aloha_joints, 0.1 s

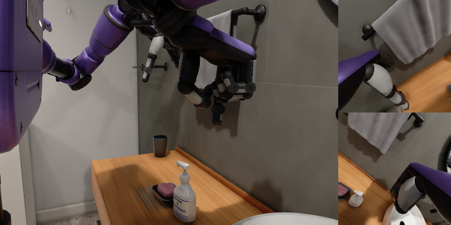R joints 108 21 -88 138 -119 102 -71, 529 -29 323, 13 1 -99, 99 9 13, 0, tips 37 78 141, 30 83 218, 11 76 130, -17 70 116, -39 68 104. L joints 56 65 -16 130 71 -106 44, 609 488 405, -1 1 -100, -100 0 1, 168, tips 26 18 216, 37 -182 218, 7 -183 219, -22 -184 213, -49 -181 180. Torso joints 406. Camera 188 -557 437, 37 91 -16, 93 -38 0
[0.983, 1.129, -0.285, 2.272, 1.233, -1.844, 0.773, 1.00, 0.026, 0.018, 0.216, 0.037, -0.182, 0.218, 0.007, -0.183, 0.219, -0.022, -0.184, 0.213, -0.049, -0.181, 0.180, 1.879, 0.363, -1.539, 2.413, -2.071, 1.776, -1.237, 0.00, 0.037, 0.078, 0.141, 0.030, 0.083, 0.218, 0.011, 0.076, 0.130, -0.017, 0.070, 0.116, -0.039, 0.068, 0.104, 0.406]

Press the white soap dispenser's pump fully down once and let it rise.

[0.976, 1.133, -0.280, 2.274, 1.235, -1.837, 0.772, 1.00, 0.026, 0.018, 0.216, 0.037, -0.182, 0.218, 0.007, -0.183, 0.219, -0.022, -0.184, 0.213, -0.049, -0.181, 0.180, 1.851, 0.274, -1.621, 2.436, -2.213, 1.784, -1.164, 0.00, 0.037, 0.078, 0.141, 0.030, 0.084, 0.219, 0.011, 0.076, 0.130, -0.018, 0.071, 0.116, -0.038, 0.068, 0.105, 0.406]
